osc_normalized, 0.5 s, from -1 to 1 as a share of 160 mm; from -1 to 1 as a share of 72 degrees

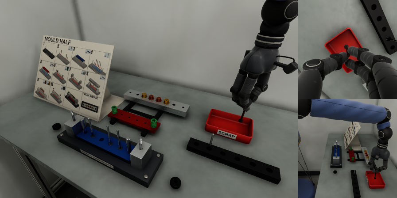R 859 -478 136, -1 1 -100, -80 61 1, 0, tips 0 -9 177, 15 10 179, -15 5 177. Base. Camera 319 -420 435, 74 40 -54, 47 -88 -1

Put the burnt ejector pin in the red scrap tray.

[0.027, -0.046, -0.012, 0.002, -0.008, -0.011, 1.00, 0.000, 0.000, 0.000, 0.000, 0.000, 0.000, 0.000, 0.000, 0.000, 0.000, 0.000, 0.000]
